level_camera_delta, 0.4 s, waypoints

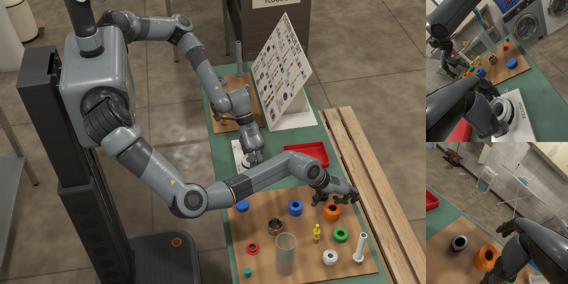R 284 1232 948, 0 100 0, 99 0 13, 96, tips 17 -13 122, 29 106 124, 6 107 124, -13 40 67. L 34 1262 1172, 1 100 0, -41 0 91, 51, tips 16 -13 123, 27 -81 125, 6 -80 124, -13 -42 57. Base. Camera 1310, -5 70 71, 100 8 0

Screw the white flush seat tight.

R500500499500500500500t500500500i500500500m500500500r500500500 L501501501501571501485t502482498i499510499m500509498r500501500 B500500499
